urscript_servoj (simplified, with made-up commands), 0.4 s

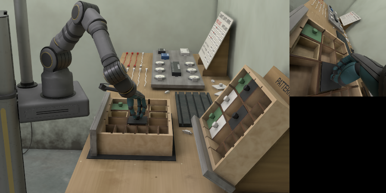R joints 50 37 -26 94 58 75 -133, 304 -353 79, 7 -2 -100, 85 53 5, 9, tips 13 27 104, 18 50 105, 4 49 106. Torso joints 529. Base. Camera -85 -1601 593, 30 90 -32, 95 -31 1
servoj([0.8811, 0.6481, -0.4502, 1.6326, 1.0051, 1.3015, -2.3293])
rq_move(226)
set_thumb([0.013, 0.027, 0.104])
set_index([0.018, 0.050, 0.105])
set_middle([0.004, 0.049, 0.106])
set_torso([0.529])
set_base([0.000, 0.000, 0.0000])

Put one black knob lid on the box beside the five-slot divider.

servoj([0.8855, 0.6567, -0.4487, 1.6282, 1.0074, 1.3005, -2.3342])
rq_move(255)
set_thumb([0.014, 0.044, 0.098])
set_index([0.017, 0.040, 0.101])
set_middle([0.004, 0.041, 0.102])
